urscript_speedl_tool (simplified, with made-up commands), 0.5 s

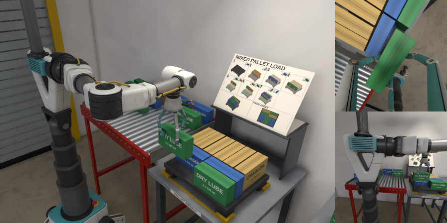R 26 656 1021, 2 100 1, -76 2 -65, 77, tips 0 -41 203, 41 23 199, -41 23 199. Base. Camera 1674, 0 46 89, 100 0 0

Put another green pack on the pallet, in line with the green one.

speedl(in_tool([0.042, 0.015, 0.125, 0.00, 0.00, 0.00]), a=5)
rq_move(164)
set_thumb([0.000, 0.000, 0.000])
set_index([0.000, 0.000, 0.000])
set_middle([0.000, 0.000, 0.000])
set_base([0.000, 0.000, 0.000])
